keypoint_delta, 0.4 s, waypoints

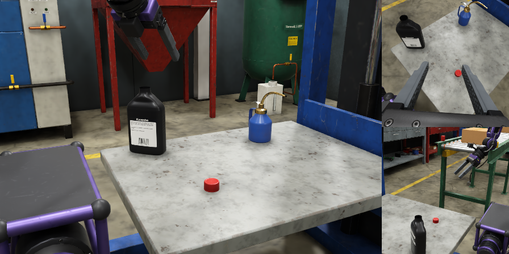R -68 86 769, 26 70 66, 93 1 -38, 62. Camera 432, 0 31 95, 100 1 0

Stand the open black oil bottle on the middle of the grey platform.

R496501682449546431459545466
